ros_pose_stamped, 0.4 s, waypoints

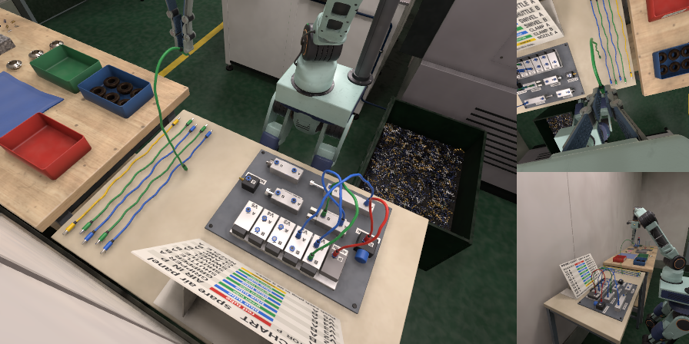R 384 -224 1265, 8 0 -100, 0 -100 0, 11. Base. Camera 860 223 1651, -51 -25 -82, -49 87 4
pose: {position: {x: 0.3844, y: -0.2239, z: 1.2653}, orientation: {x: 0.999, y: 0.002, z: 0.042, w: 0.001}}
gripper: {position: 0.0109}
base: {forward: 0.0000, left: 0.0000, turn_left: 0.000}

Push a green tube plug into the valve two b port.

pose: {position: {x: 0.3735, y: -0.2305, z: 1.2205}, orientation: {x: 0.994, y: 0.069, z: 0.082, w: -0.029}}
gripper: {position: 0.0000}
base: {forward: -0.0003, left: -0.0003, turn_left: 0.000}
